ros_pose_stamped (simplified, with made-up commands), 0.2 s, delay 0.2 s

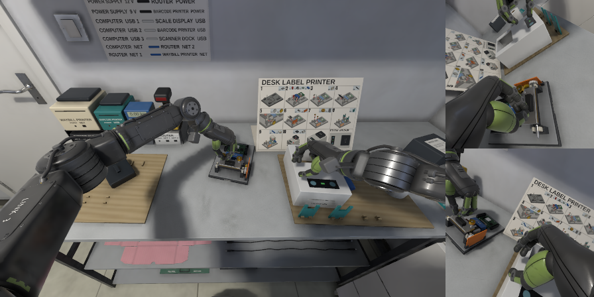R 462 -231 971, 23 26 -94, 96 8 26, 29, tips 15 25 125, 23 69 125, 6 69 125, -10 40 66, -22 39 59. L 563 -8 910, 0 -3 -100, -10 99 -3, 0, tips 20 -42 123, 23 -53 124, 6 -58 124, -10 -43 56, -22 -42 51. Base. Head 0 43. Camera 105 -2 1383, 73 0 -69, 0 -100 0
right_pose: {position: {x: 0.4619, y: -0.2306, z: 0.9714}, orientation: {x: -0.657, y: -0.733, z: -0.177, w: 0.003}}
right_gripper: {position: 0.0294}
right_thumb: {thumb_x: 0.0149, thumb_y: 0.0247, thumb_z: 0.1245}
right_index: {index_x: 0.0234, index_y: 0.0691, index_z: 0.1250}
right_middle: {middle_x: 0.0058, middle_y: 0.0691, middle_z: 0.1250}
right_ring: {ring_x: -0.0098, ring_y: 0.0400, ring_z: 0.0661}
right_little: {little_x: -0.0215, little_y: 0.0394, little_z: 0.0595}
left_pose: {position: {x: 0.5626, y: -0.0080, z: 0.9100}, orientation: {x: 0.052, y: -0.999, z: 0.015, w: 0.000}}
left_gripper: {position: 0.0000}
left_thumb: {thumb_x: 0.0204, thumb_y: -0.0418, thumb_z: 0.1228}
left_index: {index_x: 0.0229, index_y: -0.0534, index_z: 0.1241}
left_middle: {middle_x: 0.0062, middle_y: -0.0577, middle_z: 0.1245}
left_ring: {ring_x: -0.0100, ring_y: -0.0428, ring_z: 0.0559}
left_little: {little_x: -0.0220, little_y: -0.0421, little_z: 0.0509}
base: {forward: 0.0000, left: 0.0000, turn_left: 0.000}
head: {pan: 0.000, tilt: 0.758}

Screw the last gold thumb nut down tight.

right_pose: {position: {x: 0.4621, y: -0.2307, z: 0.9713}, orientation: {x: -0.657, y: -0.733, z: -0.176, w: 0.002}}
right_thumb: {thumb_x: 0.0150, thumb_y: 0.0248, thumb_z: 0.1245}
right_index: {index_x: 0.0235, index_y: 0.0692, index_z: 0.1250}
right_middle: {middle_x: 0.0059, middle_y: 0.0685, middle_z: 0.1249}
right_ring: {ring_x: -0.0098, ring_y: 0.0400, ring_z: 0.0662}
right_little: {little_x: -0.0214, little_y: 0.0395, little_z: 0.0595}
left_pose: {position: {x: 0.5630, y: -0.0079, z: 0.9097}, orientation: {x: 0.054, y: -0.998, z: 0.015, w: 0.001}}
left_thumb: {thumb_x: 0.0155, thumb_y: -0.0379, thumb_z: 0.1229}
left_index: {index_x: 0.0236, index_y: -0.0592, index_z: 0.1248}
left_middle: {middle_x: 0.0065, middle_y: -0.0604, middle_z: 0.1241}
left_ring: {ring_x: -0.0099, ring_y: -0.0418, ring_z: 0.0599}
left_little: {little_x: -0.0210, little_y: -0.0411, little_z: 0.0529}
base: {forward: -0.0001, left: -0.0001, turn_left: 0.000}
